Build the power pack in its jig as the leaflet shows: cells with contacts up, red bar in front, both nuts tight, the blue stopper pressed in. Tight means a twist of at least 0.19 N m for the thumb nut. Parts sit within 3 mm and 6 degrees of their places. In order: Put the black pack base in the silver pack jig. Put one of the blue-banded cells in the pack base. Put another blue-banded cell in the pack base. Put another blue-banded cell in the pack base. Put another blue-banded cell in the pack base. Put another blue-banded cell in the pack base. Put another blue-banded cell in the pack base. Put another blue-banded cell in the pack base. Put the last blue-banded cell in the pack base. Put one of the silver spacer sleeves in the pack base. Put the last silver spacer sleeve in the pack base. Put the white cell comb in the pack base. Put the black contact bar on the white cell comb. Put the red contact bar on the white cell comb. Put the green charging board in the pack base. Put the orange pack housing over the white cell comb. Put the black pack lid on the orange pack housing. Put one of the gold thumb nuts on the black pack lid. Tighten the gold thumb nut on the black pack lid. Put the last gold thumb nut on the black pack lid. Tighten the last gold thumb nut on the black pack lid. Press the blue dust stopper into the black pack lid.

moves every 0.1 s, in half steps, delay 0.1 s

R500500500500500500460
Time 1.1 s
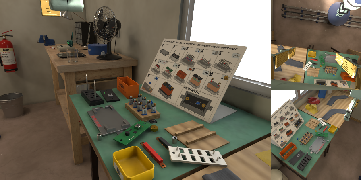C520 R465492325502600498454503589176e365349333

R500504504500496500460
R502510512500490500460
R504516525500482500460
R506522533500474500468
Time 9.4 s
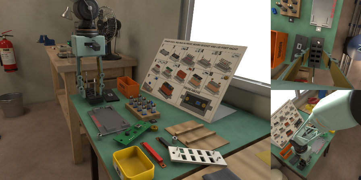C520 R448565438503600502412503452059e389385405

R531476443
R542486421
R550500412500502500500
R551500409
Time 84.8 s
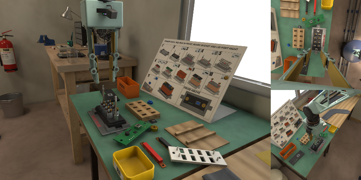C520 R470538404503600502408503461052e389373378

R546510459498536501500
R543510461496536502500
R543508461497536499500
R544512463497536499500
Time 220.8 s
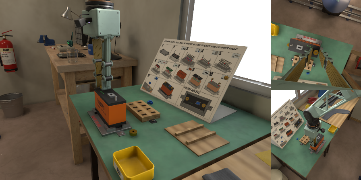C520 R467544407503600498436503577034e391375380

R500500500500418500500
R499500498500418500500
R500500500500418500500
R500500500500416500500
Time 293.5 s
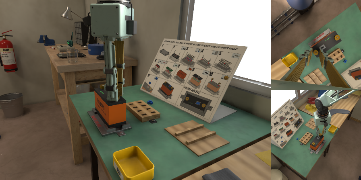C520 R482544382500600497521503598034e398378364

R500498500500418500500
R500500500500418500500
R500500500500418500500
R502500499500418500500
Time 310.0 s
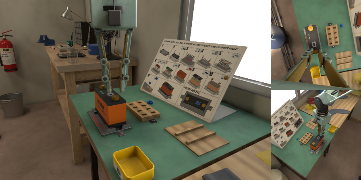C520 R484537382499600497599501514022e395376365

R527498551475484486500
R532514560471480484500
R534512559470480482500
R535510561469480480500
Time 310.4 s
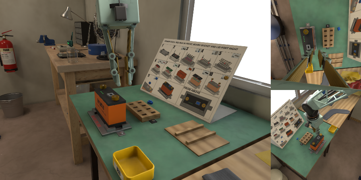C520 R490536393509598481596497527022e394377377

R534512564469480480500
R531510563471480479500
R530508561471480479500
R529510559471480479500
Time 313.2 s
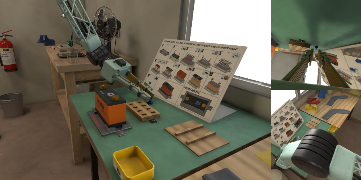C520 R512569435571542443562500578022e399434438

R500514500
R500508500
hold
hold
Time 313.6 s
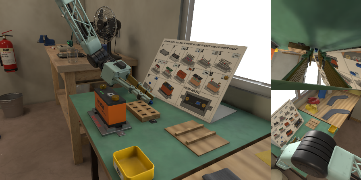C520 R512571435571542443562500578022e400437438

R498500501
R499502503
hold
R500502500500500500485
hold
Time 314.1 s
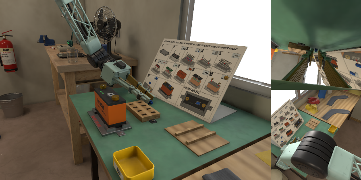C520 R512571435571542444562500578022e400437439

hold
hold
hold
hold
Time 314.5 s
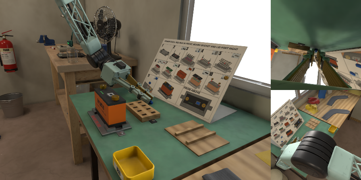C520 R512571435571542444562500578013e400437439

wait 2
R500482500
R502466499501500502500
R503464496506502508500
R504476495515506515500
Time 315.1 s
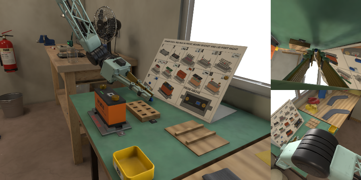C520 R512567435571542444562500579013e399434438

R504486495522508520500
R504490495526508523500
R504492495529508525500
R504492495529508525500
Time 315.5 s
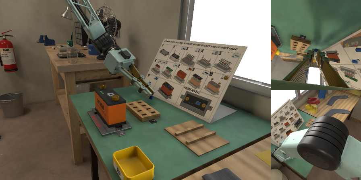C520 R513564434562559447567497575013e399424431

R504492495530508527500
R504494495530506527500
R506494494529506525500
R506494494529506525500
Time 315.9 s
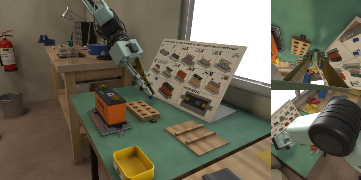C520 R514562433547577458571495570013e401414421

R505496493529508525500
R506498494532508526500
R506500494532508526500
R507500492531506524500
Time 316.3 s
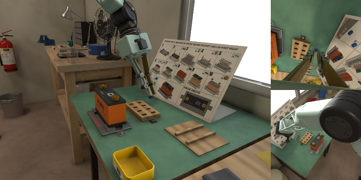C520 R515561432531591472577494564013e405410411

R506500494531506524500
R506504494531508524500
R503504494530508527500
R503506494530506527500
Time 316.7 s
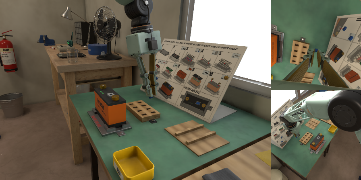C520 R516561431514598489581495558013e411411399

R504506495531506524500
R504508495531508524500
R504506495531508524500
R504508495531508524500
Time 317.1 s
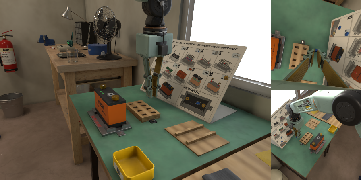C520 R518562430497600508585498553013e419418389

R503508496531508524500
R503508496530508522500
R501508497525506521500
R501506497520504516500
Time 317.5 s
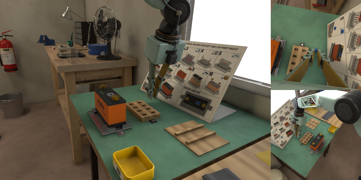C520 R519563429483595527588502548013e426429379

R502512499513502511500
R501518497507502505500
R499524498
R500520500
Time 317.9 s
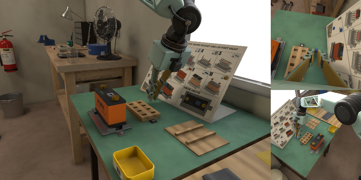C520 R519566428477591535588504547013e431437374

R500510500
R500504500
hold
hold
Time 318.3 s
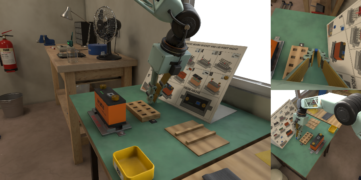C520 R519568428478591535588503547013e431439374

R500504500
R499508498
R500510500
R500508500
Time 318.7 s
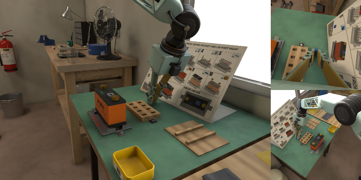C520 R519569428478591535588504547013e431439374

hold
hold
hold
R500500500500500500514
R500500500500500500511
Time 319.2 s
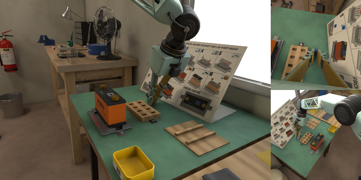C520 R519569428478591535588503547013e431440374

hold
hold
hold
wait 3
R498496501496500497505
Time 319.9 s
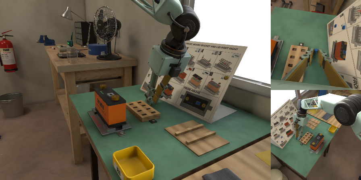C520 R519569428478591535588503547024e431440374

R497494504490500494500
R495492507482500492500
R496494509476500488500
R495496512472500486497
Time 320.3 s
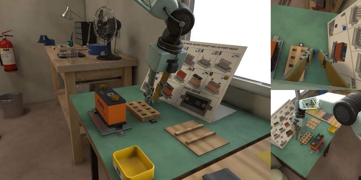C520 R518568429482594528588504547029e429436377

R493496513468500483500
R491496514466500482500
R491496514466498482500
R492498515466498482500
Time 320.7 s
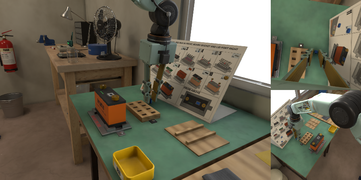C520 R517568432492599508589503546026e423427388

R492498515466500482500
R492498515466500482500
R491498514466500482500
R493500513469500485500
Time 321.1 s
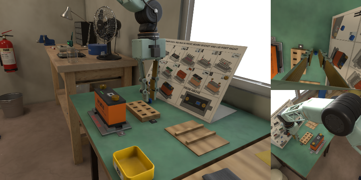C520 R515568435504599486589503546026e417424401

R495500512475500486500
R498502508480500488500
R498504505485500492500
R499504503491500496500
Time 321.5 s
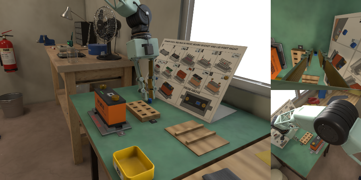C520 R514568437513595471589502545026e412425411

R500502500
hold
hold
R498504501
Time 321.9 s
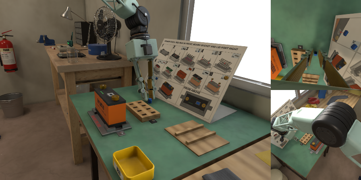C520 R514568437514594468589502545026e412426414

R499506503
R499508503
R501506502
R500504500
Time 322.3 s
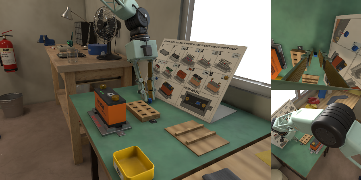C520 R514570438513594468589502545026e412427414

hold
R500500500500500500481
hold
hold
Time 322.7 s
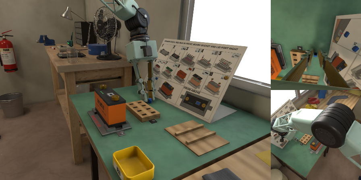C520 R514570438514594468589502545026e412427414

hold
hold
hold
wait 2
R500482500503500501500
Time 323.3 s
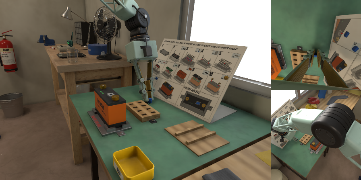C520 R514570438514594468589502545012e412427414

R500462500505500502500
R495436496510500506500
R493428490515500510500
R486434478525500516500
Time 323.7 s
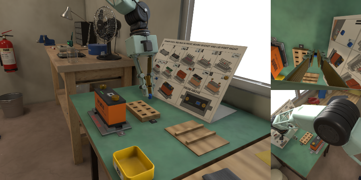C520 R514563437513595471589501545012e411421411

R481450465531500520500
R479464457536502521500
R476464456537502523500
R477464453537500523500
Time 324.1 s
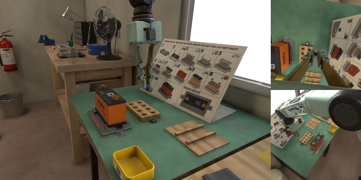C520 R510551431503599489589502546012e410408397

R479464452536500521500
R479462452536500521500
R478462450537500523500
R476464451537500523500
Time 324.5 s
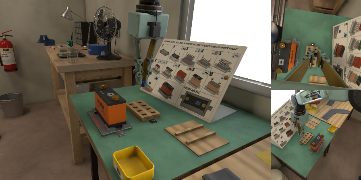C520 R506543421490599514589502546012e412401379

R476466451537500523500
R475470452536500521500
R473476453536500521500
R470482452537500523500
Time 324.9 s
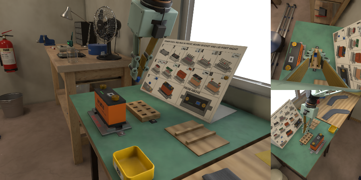C520 R501536411478590537588502547012e415400362

R468488453537498523500
R468494453539498522500
R467498454536498521500
R464498454536500521500
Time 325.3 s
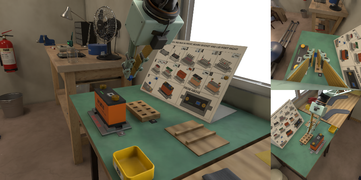C520 R494533401467575557588502548012e420406347

R462500454536500521500
R464498454538498520500
R468500456536498521500
R472502465531498520500
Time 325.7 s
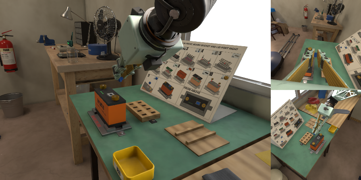C520 R487532391459554573588502548012e425415333

R479506473526498515500
R483514482516498509500
R492522489510498506500
R494526497
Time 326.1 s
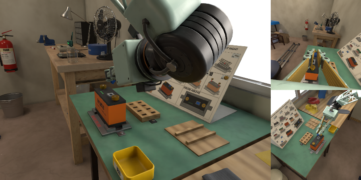C520 R482534385454537581588502548012e429425325

R497528499
R497528499
R498526501
R498516501
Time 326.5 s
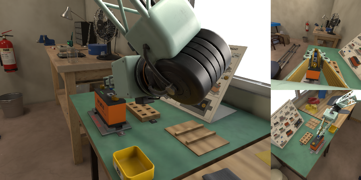C520 R482539385453534581587502549012e431431324

hold
hold
hold
hold
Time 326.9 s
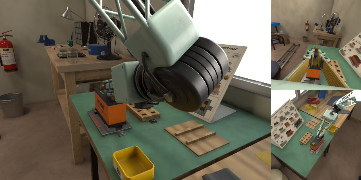C520 R481541385453534581587502549012e431432324

R502502499
R502506499
R502508499
R500506500
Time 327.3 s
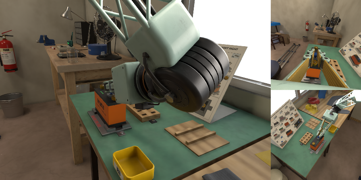C520 R482542384453535581587502549012e432433324

R500506500
R501506502
R501506502
R500504500
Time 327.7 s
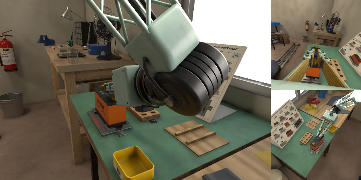C520 R482543385453534581587502549012e432434324

hold
R500502500
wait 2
R500502500
hold
R500504500
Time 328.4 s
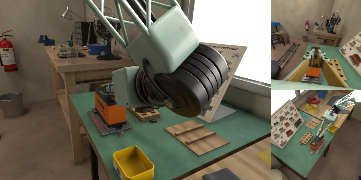C520 R482544385453534581587502549012e432434324

R501506502
R501508502
R500508500
hold
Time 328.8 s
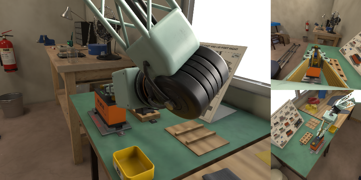C520 R482544385453534581587502549012e432435324

hold
R500510500
hold
R500512500
hold
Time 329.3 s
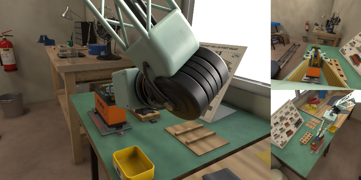C520 R482544385453534582587502549012e432435324

R498514501
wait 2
R498512501
R500510500
R498506501
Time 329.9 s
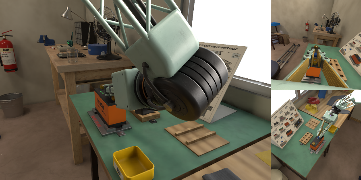C520 R482544385453533582587502549012e432435324

R498504501
R498502501
R498500501
R498498501
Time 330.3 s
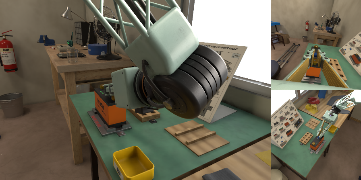C520 R482544385453534582587502549012e432435324

R498496501
hold
R500496500
hold
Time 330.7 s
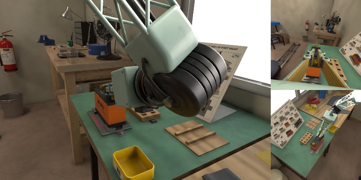C520 R481544385453535581587502549012e432434324

hold
R499498498
R499502498
R499504498
R502504499
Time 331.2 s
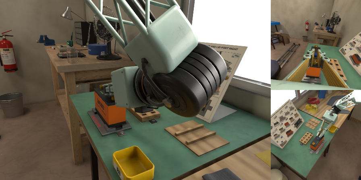C520 R481544385453535581587502549012e432434324

R500504500
hold
hold
hold
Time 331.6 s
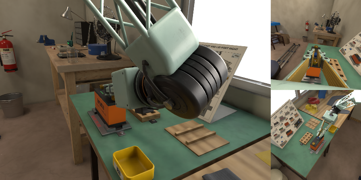C520 R482544385453534582587502549012e432435324

R499502498498500501519
hold
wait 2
R500500500
hold
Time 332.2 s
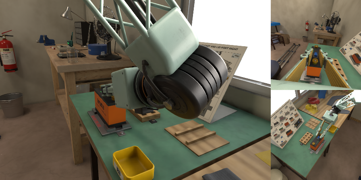C520 R481544384453534581587503549032e432435324

hold
hold
R502484499
R503464496499500498538
R509444486494500497500
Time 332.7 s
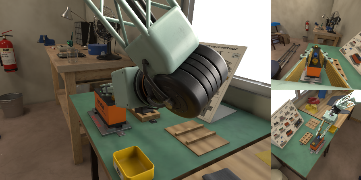C520 R482543384453534581587503549032e432434324

R515434476487500493500
R519432467478500489500
R520434462471500484500
R520440462470500482500
